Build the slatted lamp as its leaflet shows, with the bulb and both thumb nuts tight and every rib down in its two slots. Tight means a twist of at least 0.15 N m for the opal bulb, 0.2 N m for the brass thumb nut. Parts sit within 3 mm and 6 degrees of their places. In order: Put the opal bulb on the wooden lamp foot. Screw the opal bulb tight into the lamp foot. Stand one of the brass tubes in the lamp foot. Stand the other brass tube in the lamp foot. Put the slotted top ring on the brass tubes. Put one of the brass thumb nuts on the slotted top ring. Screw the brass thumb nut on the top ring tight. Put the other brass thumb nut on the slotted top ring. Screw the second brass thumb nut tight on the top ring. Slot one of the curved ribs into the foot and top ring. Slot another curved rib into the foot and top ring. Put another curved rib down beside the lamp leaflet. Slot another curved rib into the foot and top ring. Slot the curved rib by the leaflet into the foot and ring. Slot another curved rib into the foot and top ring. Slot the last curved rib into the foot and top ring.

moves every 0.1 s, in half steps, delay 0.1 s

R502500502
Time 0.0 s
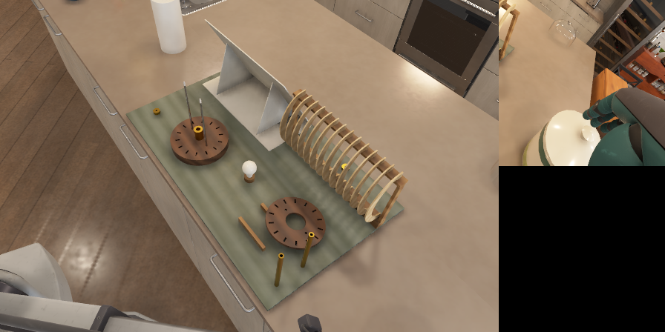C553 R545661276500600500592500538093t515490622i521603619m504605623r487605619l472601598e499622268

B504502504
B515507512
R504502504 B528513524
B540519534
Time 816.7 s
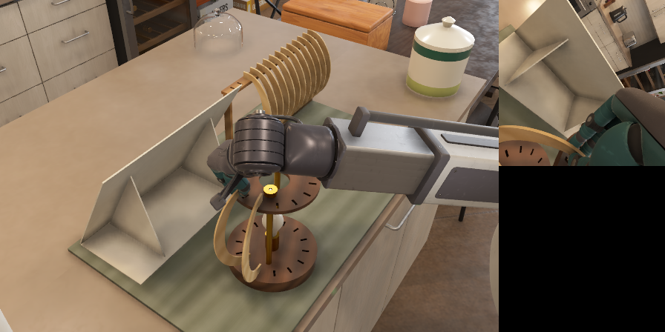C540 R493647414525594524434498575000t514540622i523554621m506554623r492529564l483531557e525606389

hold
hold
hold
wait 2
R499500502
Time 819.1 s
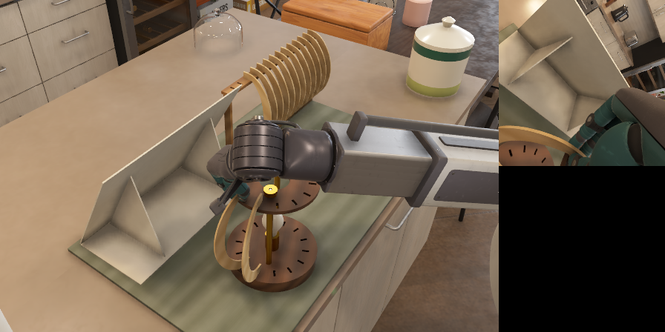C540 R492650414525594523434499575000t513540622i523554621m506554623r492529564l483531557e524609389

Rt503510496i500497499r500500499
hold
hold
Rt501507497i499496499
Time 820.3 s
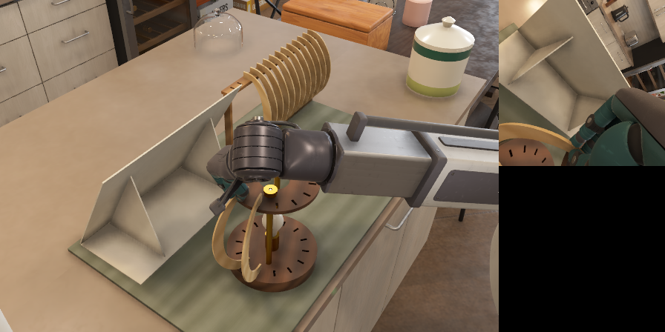C540 R492650414525594523434499575000t516543620i523554621m506553622r492529565l483531559e524609389

Rt500497500i500503501m500503500r500500502
Rt500496501i500504501m500504500r500501504l500500504
Rt499494501i500505501m500506500r499501507l500501506
Rt499494501r499502508l500501508
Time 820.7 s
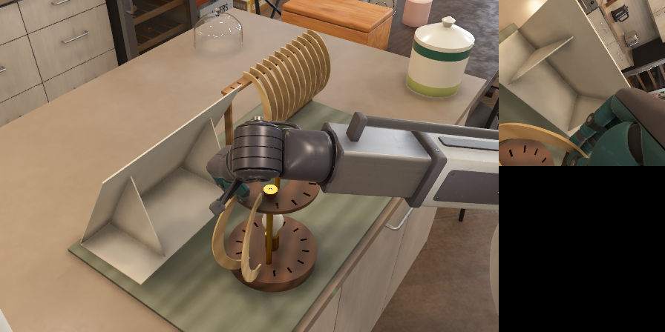C540 R492651414525594523434499575005t516538621i523559622m506558622r492529570l482531563e524609389

Rm501504501r499502507
Rl500501505
Ri500501500r500501502
Rr500500501
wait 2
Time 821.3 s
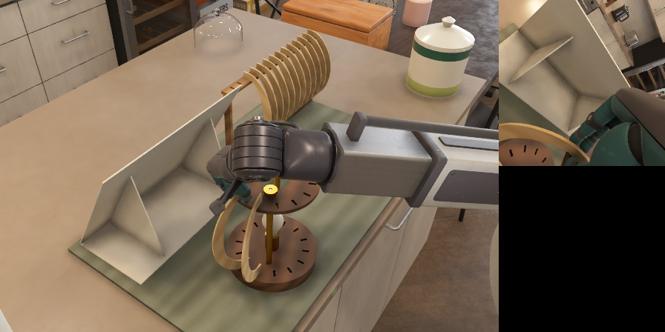C540 R492650414525594523434499575014t515533622i523562623m507562623r491531578l482532570e524609389

Rt500503500i501496499m500496499
R501502503t500504501i501495499m500494500
Rt500504500i500496499
Rt500504500i499500500m500495500
Rt500504500i500498500m500494500
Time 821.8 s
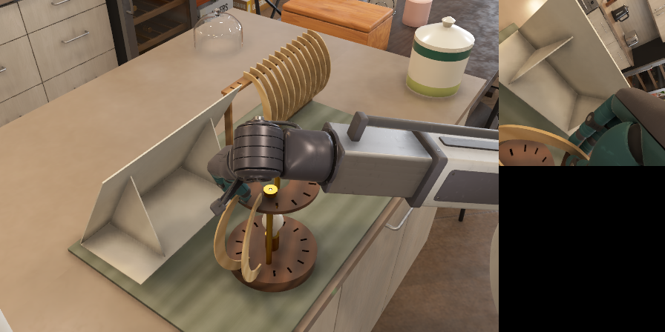C540 R493650414525594523434499575005t515537622i524558622m507557623r491531578l482532570e524608389

Rt500504500i500501500
Rt500504500i500499500
Rt500505500i500497499
Ri500496499
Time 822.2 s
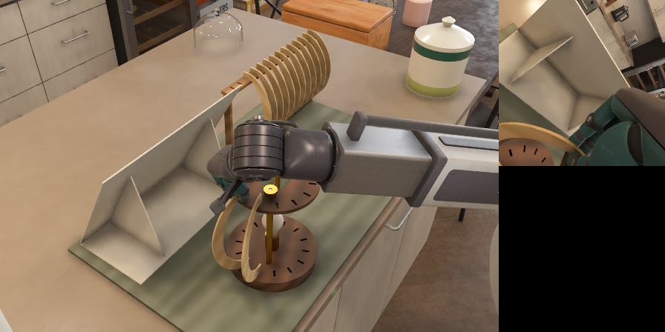C540 R492650414525594523434499575000t515542622i524557622m507554624r491531578l482532570e524608389

Ri500496499
hold
Rt500501499i500499500m499496498
Rt501506497i499497499m499494497r500500499
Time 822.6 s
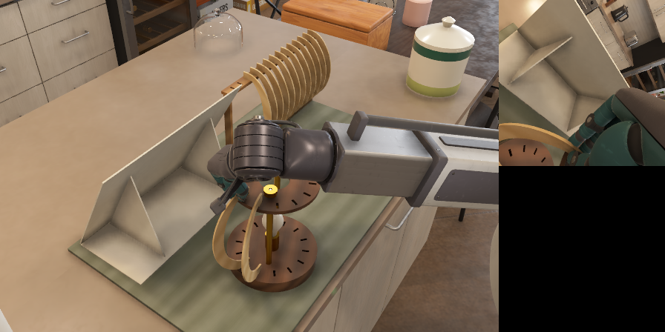C540 R493650414525594523434499575000t515542623i524556621m507554624r491531578l482532570e524608389

Rt501511495i499495498m499492496r500499496l501499497
Rt501513495i498494498m499491496l502499496
Rr500499496
Rr500499496l502500496
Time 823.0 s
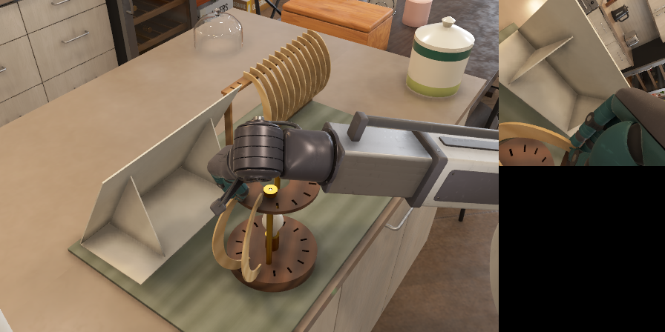C540 R493650414525594523434499575000t516545621i523555621m506553624r491530573l483531565e524608389

Rr500499496l501499496
Rr500499496
Rr500499496l501499496
R499502502500496500500r500499496l501500496
R499502502500490500500r500499496
R499500502500488500500r500500496l500500498
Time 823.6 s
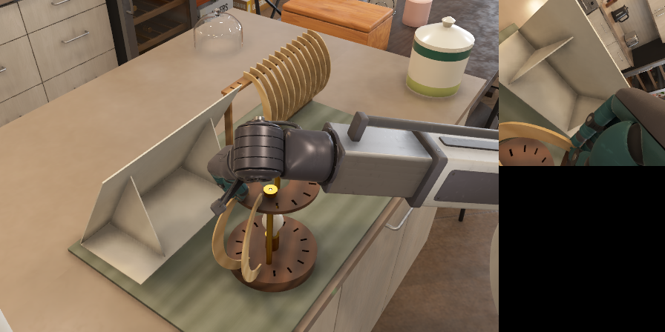C540 R493650414524594524432499573000t516545621i523555621m506553624r492528568l484531559e525609389

Rr500500496l500500498
hold
Rr500501497
hold
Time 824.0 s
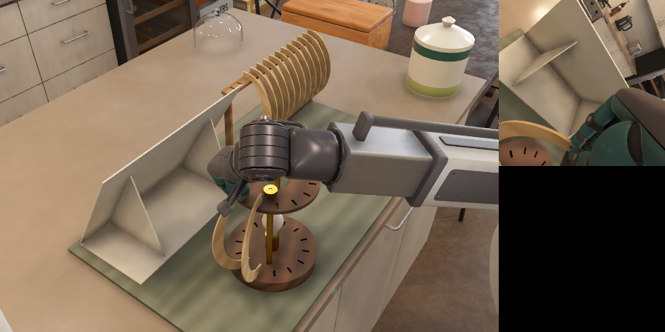C540 R492650414524594525429499571000t516545621i523554621m506552623r492529563l484531557e526609389

hold
Rt500505498i500498499m500496498r500500501l500500501
Rt500499500i500501500m500501500
Rt500498500m500501500r500500502l500500502
Ri500501501m500502500l500500501
Rt500498500i500502501m500502500r500500502l500500501
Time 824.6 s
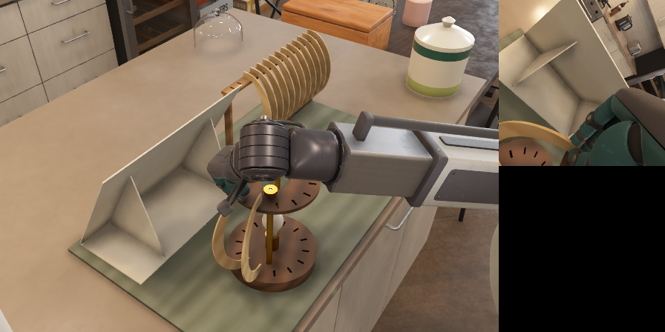C540 R492650414524594525429499571000t516543621i523556621m506554624r492529565l484530558e526609389

Rt500497500i500503501m500503500r500500502l500500502
Rt500493500i500506501m500507499r500500505l500500505
Rt499492500i500507501m500506499r499501508l499501507
Ri500505500r499502508l499501507
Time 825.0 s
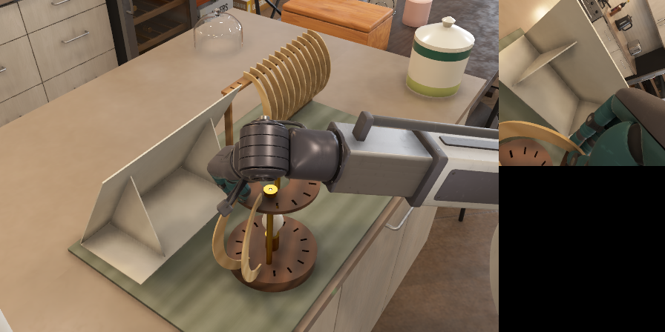C540 R492650414524594525430499571009t516537621i523562623m506560623r492529570l483530563e526609389

Ri500502500r499502506l499502507
Ri500499500r500501504
Rl500501503
Ri500498500
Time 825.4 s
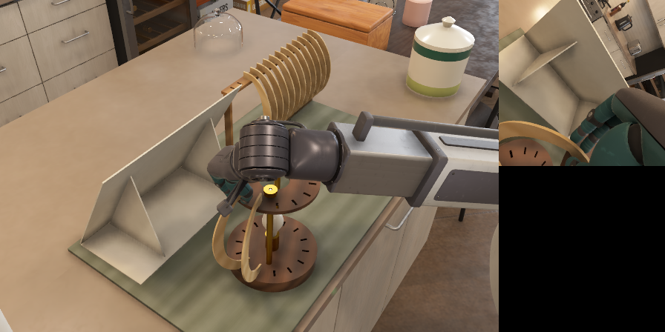C540 R493650414524594525430499571014t515534621i523564623m506562623r491531577l481532569e526609389

Rl501500501
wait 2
R499502502
R496502499
R493502496
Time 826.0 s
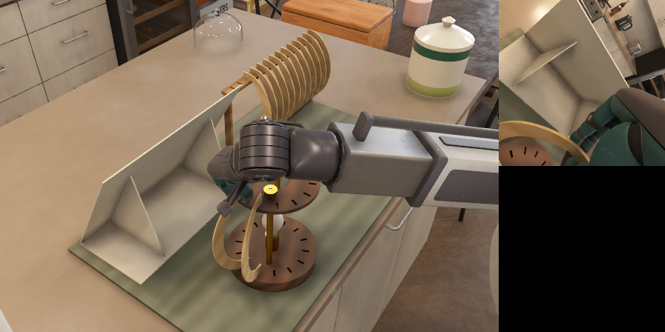C540 R492650413524594525430499571013t515534621i523562623m506562623r492531578l482532570e526609389

R493500496
R493500496
R493502496
R494502498
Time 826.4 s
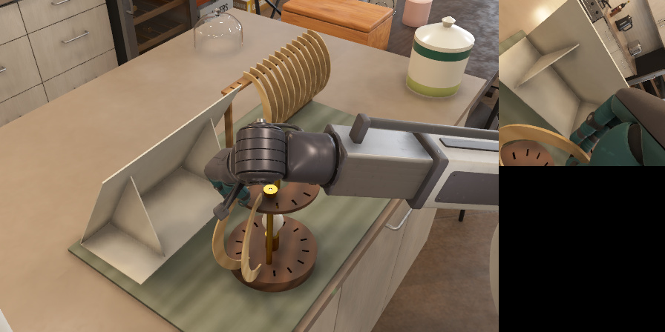C540 R491651412524594525430499571013t515534621i523562623m506562623r491531578l482532570e525609387

hold
R499500502
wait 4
R499500502
hold
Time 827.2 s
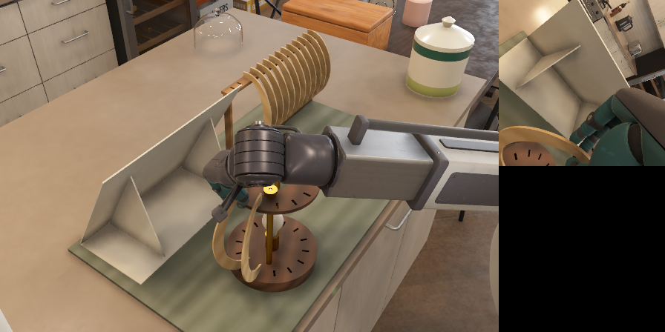C540 R491651411524594525430499571013t515534621i523562623m506562623r491531578l482532570e525609387

R500500500
hold
hold
hold
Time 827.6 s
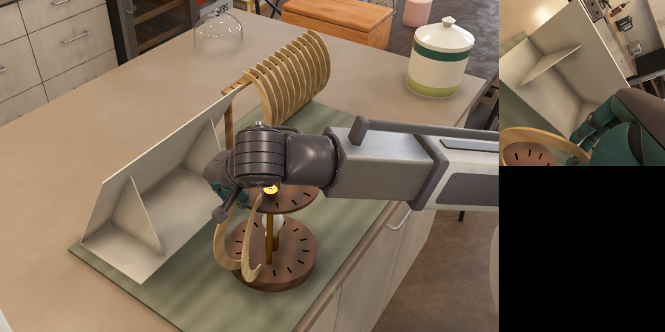C540 R491651411524594525430499571013t515534621i523562623m506562623r491531578l482532570e525609387

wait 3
R497492503
R494480506
R493462508499496497500
R495450515495490496500
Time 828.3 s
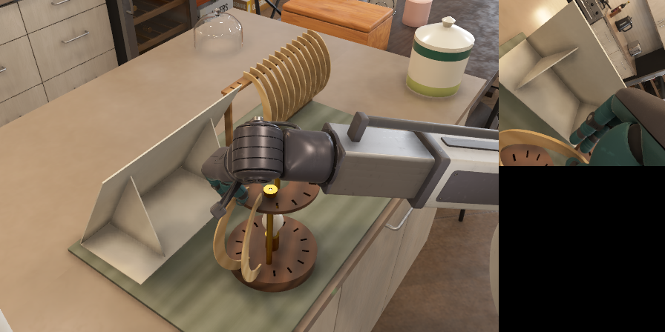C540 R490645412524594525428500569013t515534621i523562623m506562623r491531578l482532570e524605387

R500454538492482493500
R505466563489472490500
R509478575489468490500
R509484576490466492500
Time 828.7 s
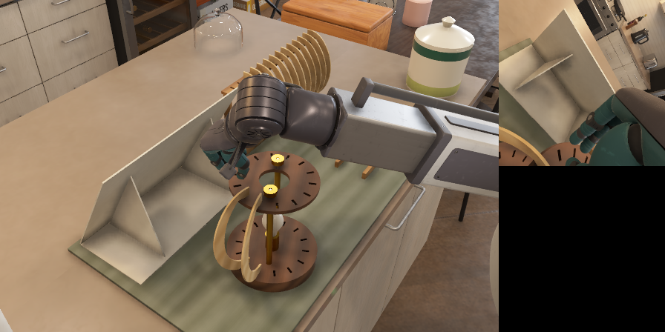C540 R491639424526594522416510554013t515534621i523562623m506562623r491531578l482532570e526597401

R511486577492464493500
R510486579491464495500i501498500m500498500
R510488579493464496500t501501500i500498500m500499500
R509490581495464496500t501506498i500496499m500497498r500500498l500500498
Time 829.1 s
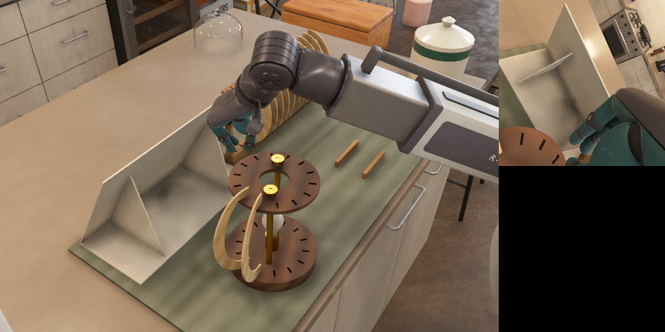C540 R493636438524594523407516532012t515534621i524561623m506561623r491531578l482532570e531593419

R509494581496464499500t500502501i500499500m500499500r500501500l500500501
R509498583497466501500t500502500i500498500m500498500l501500500
R509498583499466502500t500504498i499497499m500497499r500499497l501500498
R509496581501466503500t500499500i500501500m500501500r500500501l500500501
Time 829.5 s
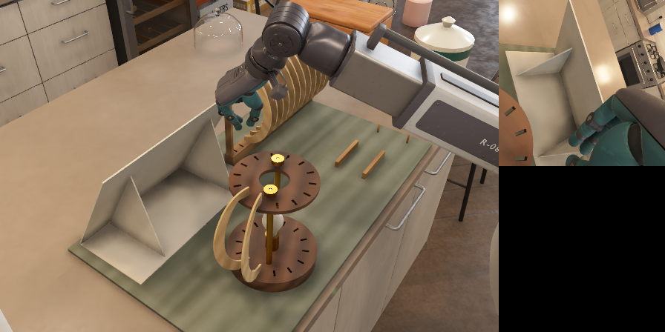C540 R495635456516595527401516504003t516539620i523557622m506558622r492531576l482532569e536592438

R509496581501466504500r500500501
R511496582501466504500m500502501
R511498582503466505500
R511500582504468506500
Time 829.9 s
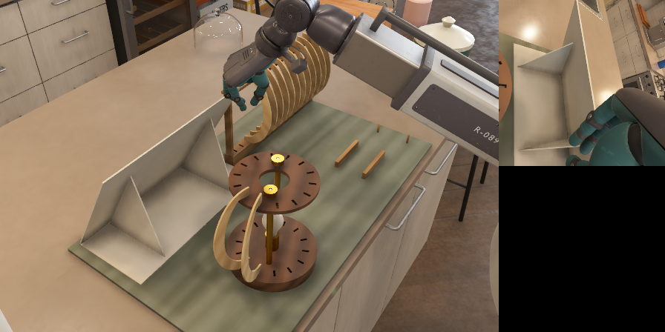C540 R497634471507595531403513482009t515536621i524560622m506560623r492531578l482532571e541592455

R512500580504468508500
R509500581504468508500
R509502583504468508500
R506506584504468508500
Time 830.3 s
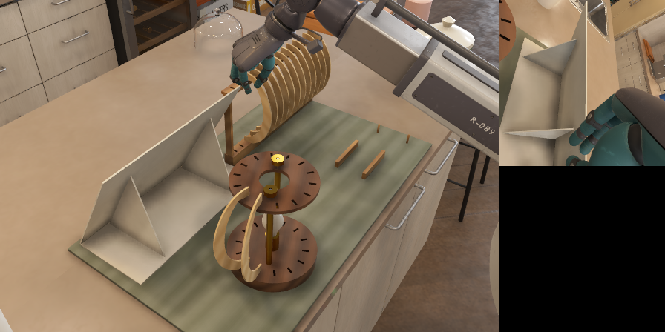C540 R499635490493594534410508457009t515536621i524560622m506560623r492531578l482532571e545593473

R508508585502466507500
R507510587501464504500
R507512587499464504500
R504514583497464503500
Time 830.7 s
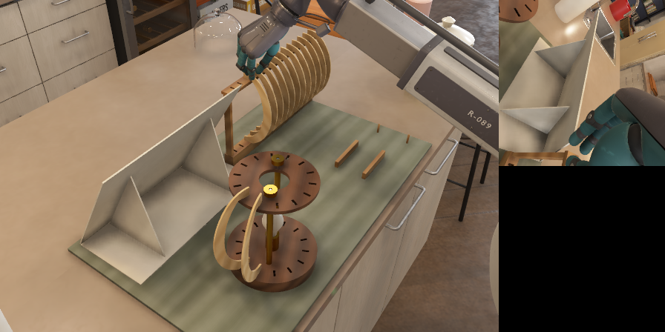C540 R501636505482593531422506438009t515536621i524560622m506560623r492531578l482532571e547595494

R502520583495464503500
R499522575493466502500
R492532556493474502500
R488538532496486501500
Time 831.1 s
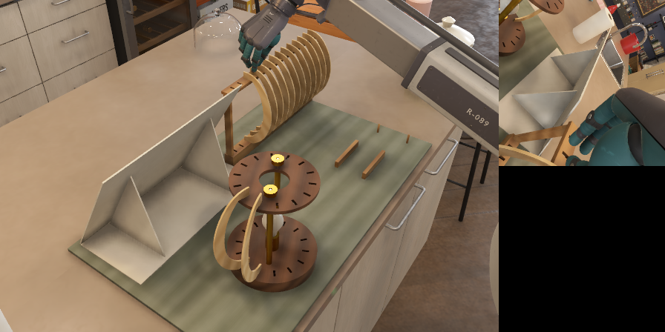C540 R500641520473594522439501421009t515536621i524560622m506560623r492531578l482532571e544599516

R489534515
R492522506500498500500
hold
hold
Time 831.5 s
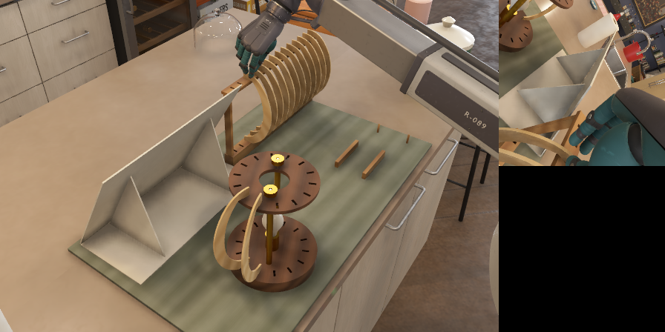C540 R499646522473594520441500419009t515536621i524560622m506560623r492531578l482532571e543604519

R500500500
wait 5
R499500497
hold
hold
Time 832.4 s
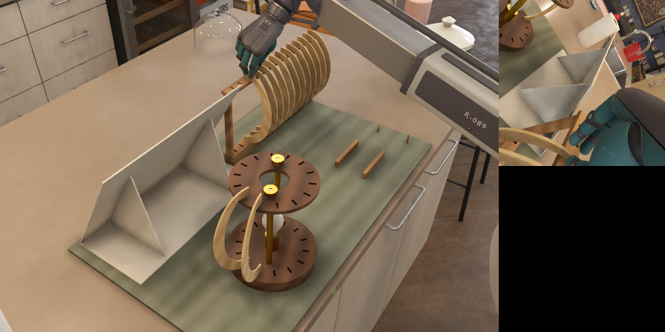C540 R499646522473594520441500419009t515536621i524560622m506560623r492531578l482532571e543604518

hold
hold
R497504501
R497508501
R495512503
